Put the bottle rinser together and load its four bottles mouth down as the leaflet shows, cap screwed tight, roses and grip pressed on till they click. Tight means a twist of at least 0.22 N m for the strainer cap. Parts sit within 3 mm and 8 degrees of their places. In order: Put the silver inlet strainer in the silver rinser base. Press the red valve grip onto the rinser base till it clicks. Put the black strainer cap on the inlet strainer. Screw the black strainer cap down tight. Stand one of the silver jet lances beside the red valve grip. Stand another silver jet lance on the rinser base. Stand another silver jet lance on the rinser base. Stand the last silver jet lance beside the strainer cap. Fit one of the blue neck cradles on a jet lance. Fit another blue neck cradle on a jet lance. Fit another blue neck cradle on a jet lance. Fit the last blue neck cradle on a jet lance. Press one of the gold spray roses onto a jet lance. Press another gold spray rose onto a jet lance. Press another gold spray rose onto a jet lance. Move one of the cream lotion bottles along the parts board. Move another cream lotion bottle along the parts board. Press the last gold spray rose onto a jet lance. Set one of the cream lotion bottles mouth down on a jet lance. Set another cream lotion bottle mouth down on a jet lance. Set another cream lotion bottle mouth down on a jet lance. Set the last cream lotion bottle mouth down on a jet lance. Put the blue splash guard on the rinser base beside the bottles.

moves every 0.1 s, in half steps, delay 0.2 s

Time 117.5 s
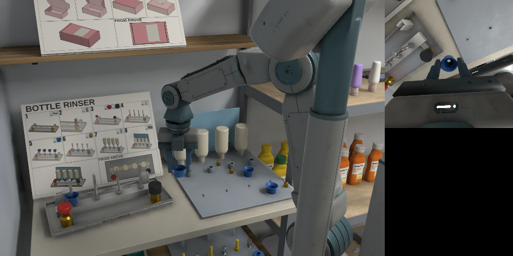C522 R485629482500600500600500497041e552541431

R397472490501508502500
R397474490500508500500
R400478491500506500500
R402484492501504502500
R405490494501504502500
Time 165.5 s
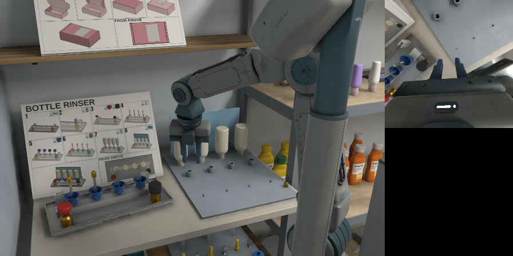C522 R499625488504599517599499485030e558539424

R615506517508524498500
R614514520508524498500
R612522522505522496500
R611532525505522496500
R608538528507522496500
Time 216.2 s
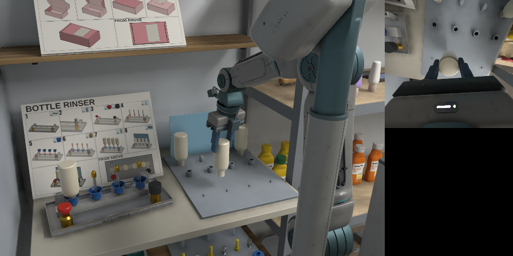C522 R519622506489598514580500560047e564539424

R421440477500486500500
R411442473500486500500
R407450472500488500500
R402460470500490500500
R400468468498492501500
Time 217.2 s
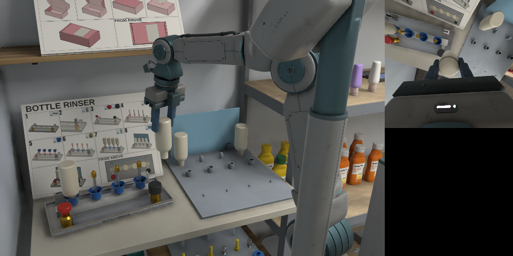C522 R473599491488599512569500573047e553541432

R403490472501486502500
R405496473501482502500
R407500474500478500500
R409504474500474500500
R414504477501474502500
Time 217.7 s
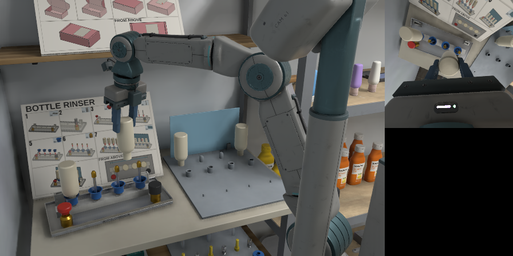C522 R447596483486599510559500580047e537547441

R426504480501476502500
R439508484500480500500
R461516488500488500500
R480520495500494500500
R495512497
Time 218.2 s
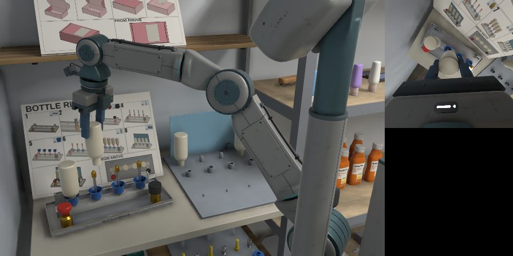C522 R428598477485599507542500591047e520558446

R498506501
R500500500
hold
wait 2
R500504500
R500508500
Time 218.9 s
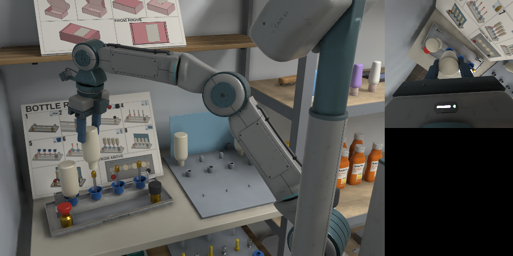C522 R426601477484599507540500592047e517560447

R500512500
R500512500
R500512500
R500510500
R500510500
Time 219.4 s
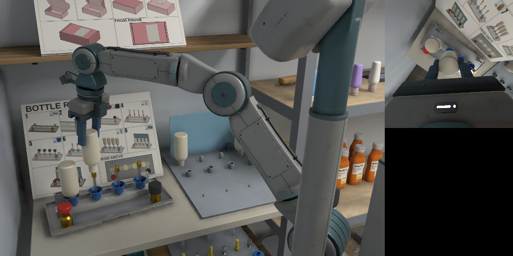C522 R426603477484599507540500592047e518559447

R500510500
hold
hold
hold
R500518500
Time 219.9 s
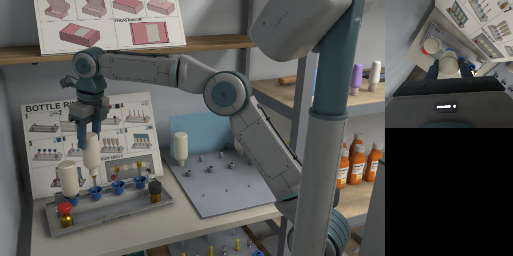C522 R426605477484599507540500592047e518559447

R500536500
R502546499
R502546499
R500548500
R500548500
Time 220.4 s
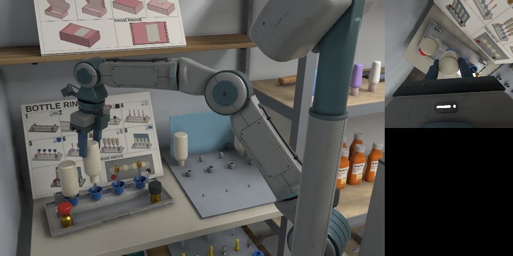C522 R426613477484599507540500592047e519559447

R500542500
R500532500
R500518500
hold
R502500499
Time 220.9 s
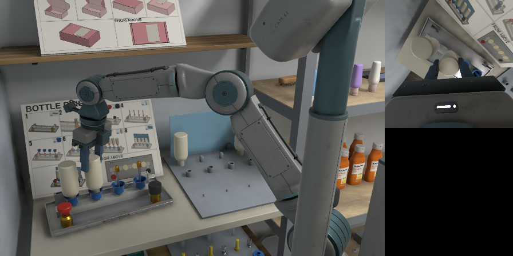C522 R426623477484599507540500592047e519559448

hold
R500500500500500500517
hold
hold
hold
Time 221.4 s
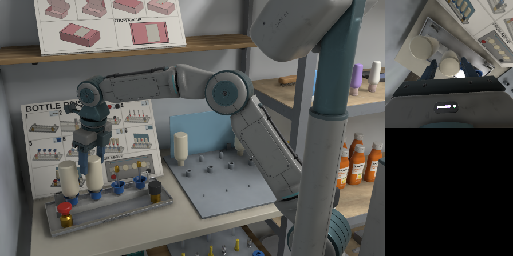C522 R426624477484599507540500592064e519559448

hold
hold
R500472500
R502448499
R506442500
R513456502
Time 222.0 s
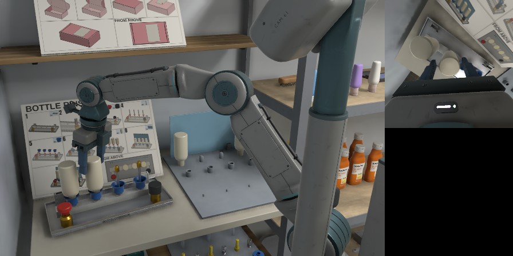C522 R426622477485599507540500591064e519559448

R525472514501500502500
R539486526504502505500
R553496549505506509500
R564498565508508512500
R573500575509508516500
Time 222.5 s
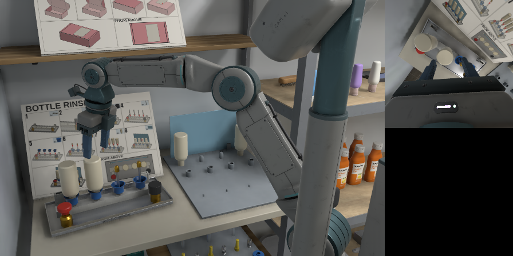C522 R431612479483598508541500591064e524555447

R576500576509510516500
R576500578509510516500
R574500579509510516500
R574500579509510516500
R574502579510510514500
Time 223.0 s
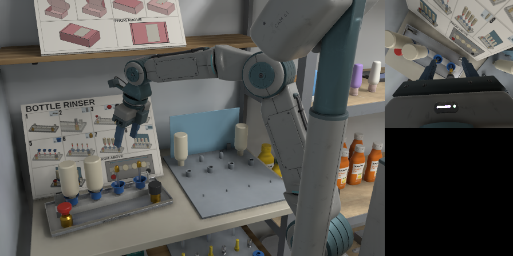C522 R449612498470594517548500588064e541547444

R572508579508510512500
R570510580507510510500
R569518582504508507500
R567524583504508505500
R563528584502510501500
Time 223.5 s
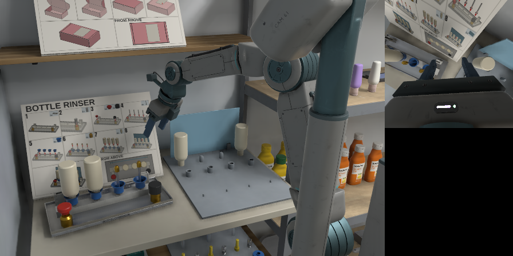C522 R467613520461588526556500583064e552544444

R559528577502510499500
R546522560500506500500
R533516543500504500500
R516508520
hold
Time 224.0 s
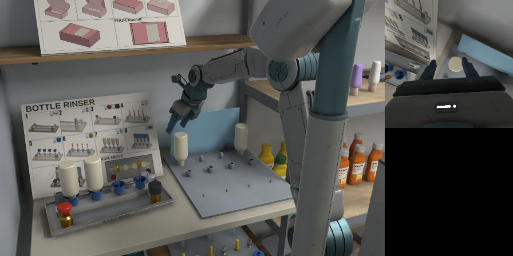C522 R483620540461587531562500579064e555547452

hold
hold
hold
R500516500
R500534500
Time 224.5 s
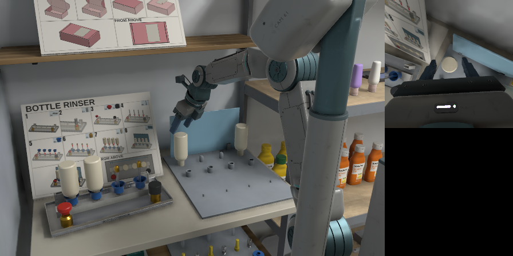C522 R485621542461587531562500578064e555547454

R500544500
R502544499
R501536498
R500524500
R500512500
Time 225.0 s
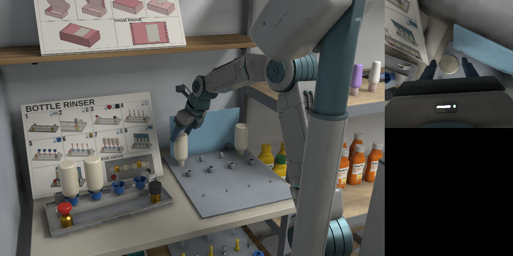C522 R485630542461587531562500578064e555548456

hold
hold
hold
R500500500500500500460
R500500500500500500460
R500500500500500500460
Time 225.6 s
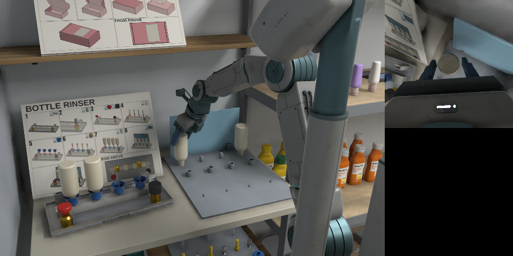C522 R485632542461587531562500578064e554549457

R500500500500500500490
R500500500500500500490
R500500500500500500490
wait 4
R500478500
R500458500
R501444496
R499446488500496500500
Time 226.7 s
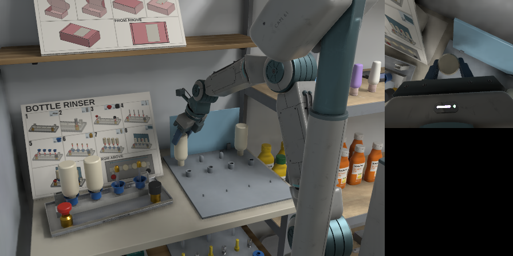C522 R485631542461587531562500578047e554549457

R494444471500490500500
R491440453500484500500
R488432435500478500500
R483430426500476500500
R469434421498476501500
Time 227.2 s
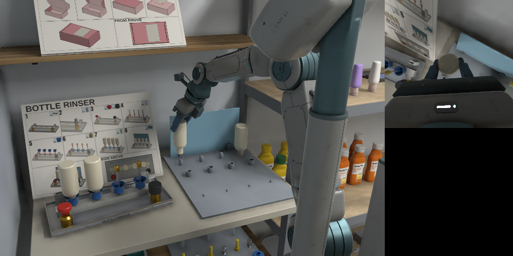C522 R484616537459587529557500582047e557545449

R453442424498478501500
R434456429498480501500
R421468433500482500500
R414478437500484500500
R414480437500486500500
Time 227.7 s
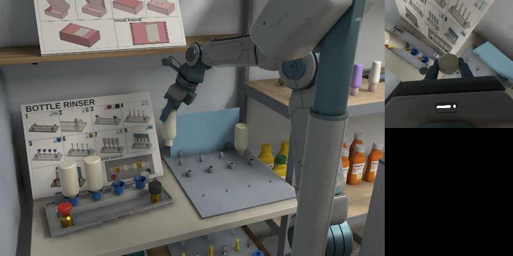C522 R474600517454587520539500592047e558542439

R419486436500486500500
R425494434501484502500
R431500432501484502500
R437504433500486500500
R448506440500488500500
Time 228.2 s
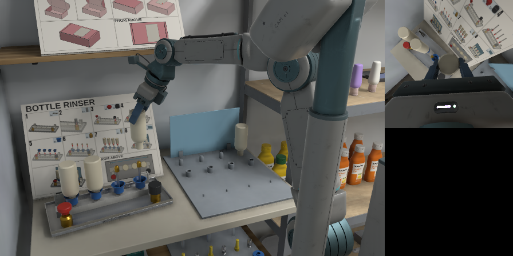C522 R453596499452587513526500597047e552543440

R459508451498488501500
R476514467
R489520484500496500500
R496516493
hold
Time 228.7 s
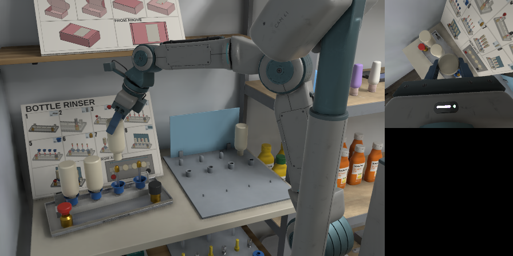C522 R441598485451587508516500599047e548544440

hold
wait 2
R501502502
R501506502
R501510502
R500512500
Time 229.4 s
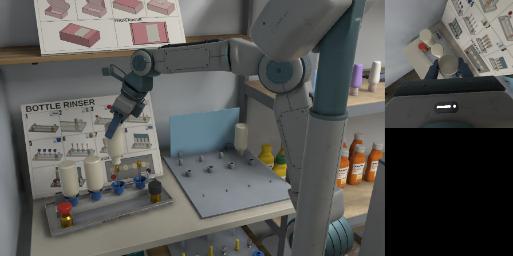C522 R440600485451587508515500599047e547544440

R500512500
R500512500
R500512500
R500510500
hold
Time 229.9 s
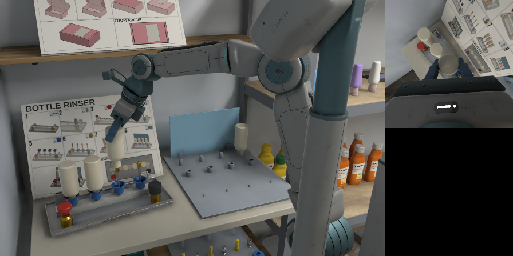C522 R440603485451587508515500599047e547544441

hold
hold
R500518500
R500536500
R500546500
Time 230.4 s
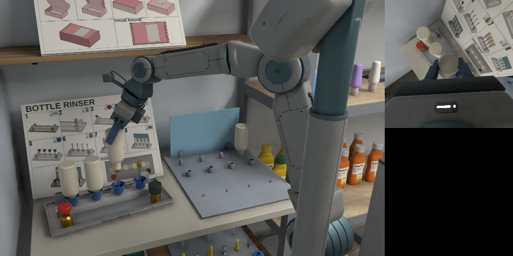C522 R440605485451587508515500599047e547544441

R502546499
R502548499
R502548499
R501542498
R501534498
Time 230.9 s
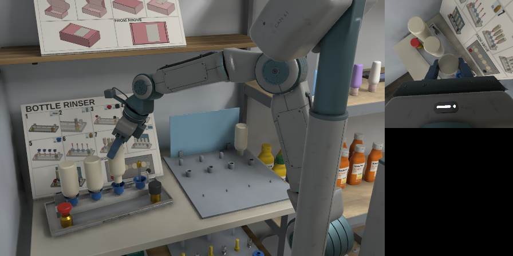C522 R440617485451587508515500599047e546545443

R500518500
hold
R500500500
hold
R500500500500500500517
hold
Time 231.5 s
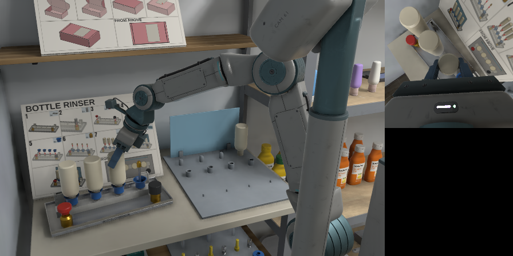C522 R440623484451587508515500599047e545546444

hold
hold
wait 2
R500474500
R502448501
R507442504500502500500
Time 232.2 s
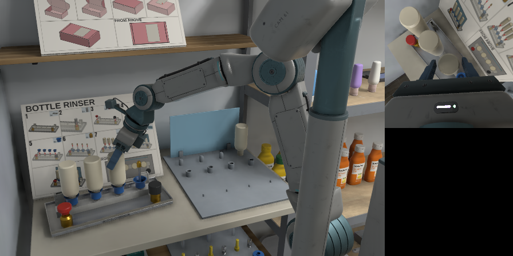C522 R440623484451587507515500599064e545546444

R513456511500504500500
R530470525500514500500
R549476542500522500500
R568478558500530500500
R579476565500536500500
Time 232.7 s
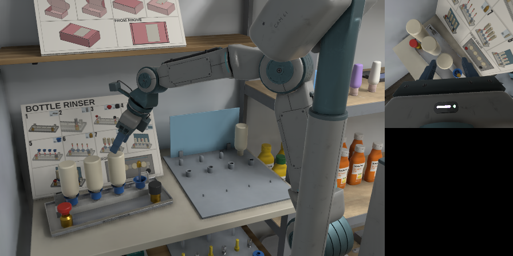C522 R445611488452587511522500598064e548544440

R586478567500538500500
R586484569500538500500
R585492572500538500500
R586498569500538500500
R588504569500540500500
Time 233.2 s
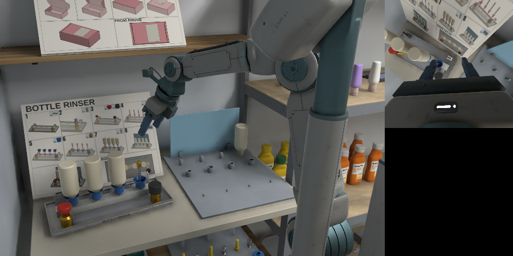C522 R465606506457587526552500586064e555541434

R588508569500540500500
R589508570500538500500
R589508570499538498500
R588510569499538498500
R588510567502538499500
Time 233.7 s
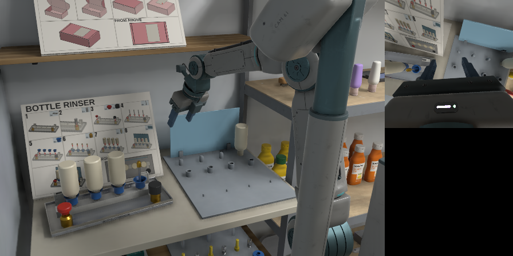C522 R488607525468587539578501562064e559540433

R590510568502538499500
R589514566500538500500
R587520565500538500500
R588524562500538500500
R588526562502538499500
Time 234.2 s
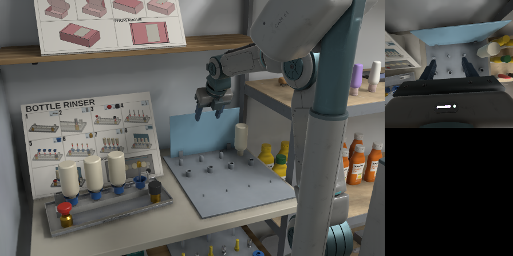C522 R511611543484587547595501532064e560541438

R588528562502538499500
R585530559499538498500
R582528556499536498500e501516548
R564522544502528499500
R546514531502520499500
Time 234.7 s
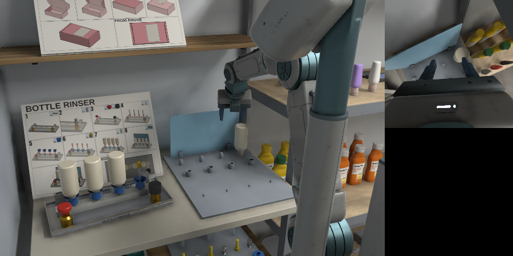C522 R534618559501587549600500497064e559544448

R523508514500510500500
R507502504500504500500
hold
hold
hold
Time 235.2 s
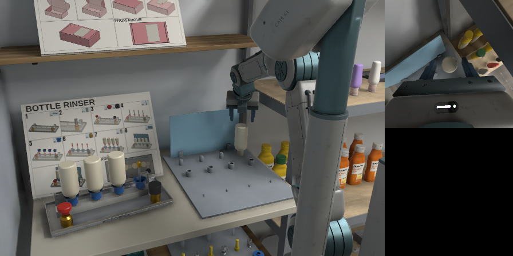C522 R542621565508587549599500485064e559547454

hold
R500518500
R499534498
R499546498
R499544498
R500536500
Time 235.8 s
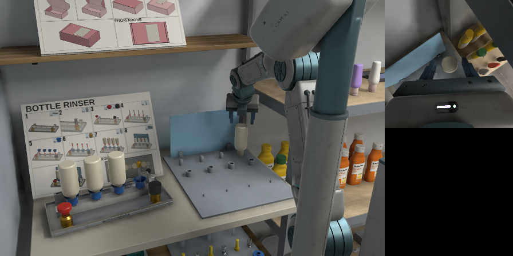C522 R542624564508587549599500485064e559547454

R500526500
hold
R499504498
hold
R500500500
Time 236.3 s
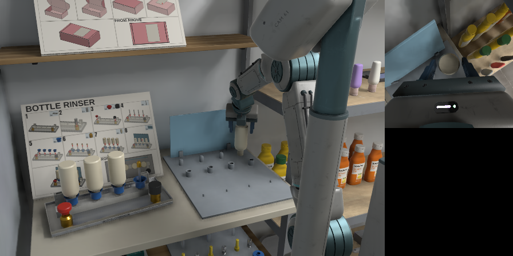C522 R542633564508587549599500485064e558548457

hold
hold
R500500500500500500460
R500500500500500500460
R500500500500500500460
R500500500500500500490
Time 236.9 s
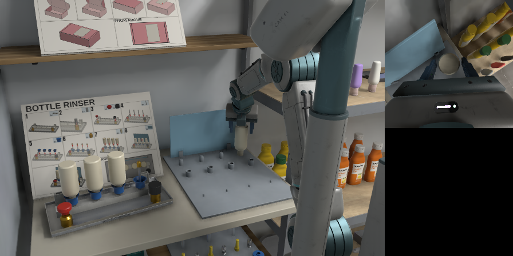C522 R542633564508587549599500485048e558548457

R500500500500500500490
R500500500500500500490
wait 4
R500478500
R500458500
R497448497
R492456494
R476466482500504500500
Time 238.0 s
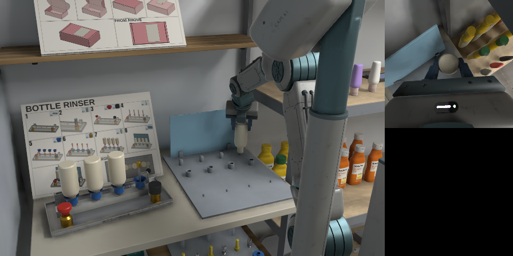C522 R542628564508587549599500485046e558547455

R460474468500508500500
R438478451500512500500
R425476440500514500500
R417476434500514500500
R416476432500514500500
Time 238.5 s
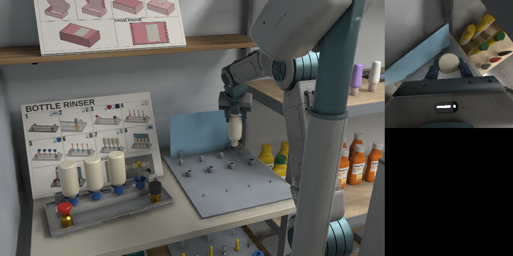C522 R534620558510587549598500480046e556545449

R416476432500514500500
R416476432500514500500
R416476432500514500500
R416476432498516501500
R416476432498516501500
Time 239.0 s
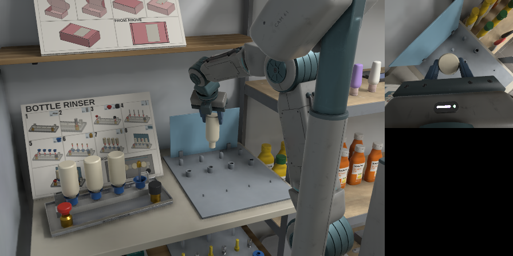C522 R512613540516586548594500467046e551543441

R416478432500514500500
R419478434500514500500
R419476436500514500500
R425478440500514500500
R427480440500512500500
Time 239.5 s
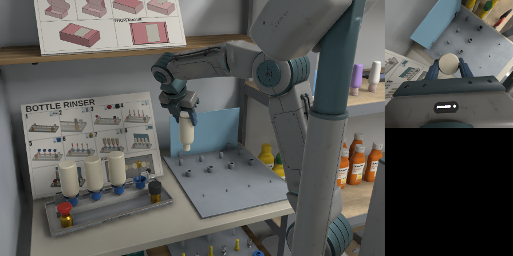C522 R491607521522587545589500455046e543544438

R429482441500512500500
R430482443500512500500
R432480444500512500500
R435482446500510500500
R443486452500510500500
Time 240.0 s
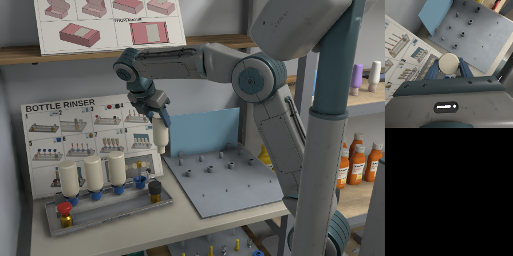C522 R472601505528587542583500444046e532548438

R452490462500508500500
R470502475500506500500
R486514487
R497514497
hold
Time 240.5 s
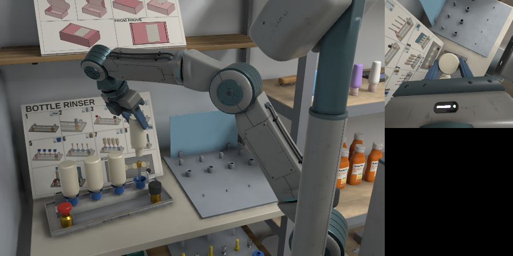C522 R458598494531587539578500438046e521554438

R500500500
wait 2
R500502500
R502506499
R502508499
R504510499
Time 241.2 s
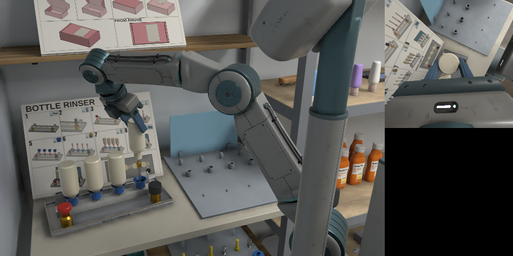C522 R457600493531587539578500438046e521554438

R502510499
R502512501
R500512500
R500512500
R500508500
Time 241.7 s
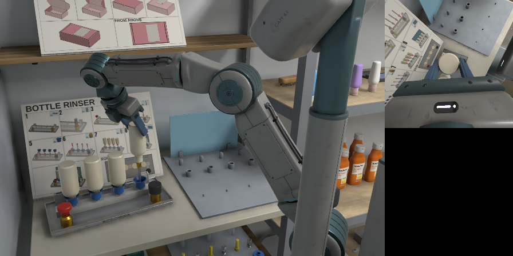C522 R458603493531587539578500438046e521554438

hold
hold
hold
R500518500
R500536500
